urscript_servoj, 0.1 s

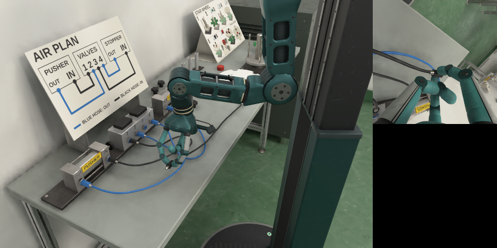R joints -2 -15 115 -6 -103 -65, 317 68 909, 23 50 -83, 35 76 55, 22, tips 0 29 104, 12 7 150, -12 7 150. Torso joints 835. Base. Camera 210 793 1534, 7 -83 -56, -100 -6 -3
servoj([-0.0263, -0.2621, 2.0016, -0.1036, -1.7934, -1.1297])
rq_move(217)
set_thumb([0.000, 0.029, 0.104])
set_index([0.012, 0.007, 0.150])
set_middle([-0.012, 0.007, 0.150])
set_torso([0.835])
set_base([0.000, 0.000, 0.0000])

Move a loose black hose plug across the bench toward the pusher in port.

servoj([-0.2680, -0.2166, 1.8614, -0.1224, -1.7542, -0.8833])
rq_move(242)
set_thumb([0.000, 0.029, 0.105])
set_index([-0.004, -0.003, 0.138])
set_middle([0.004, -0.003, 0.139])
set_base([0.000, 0.000, -0.0002])
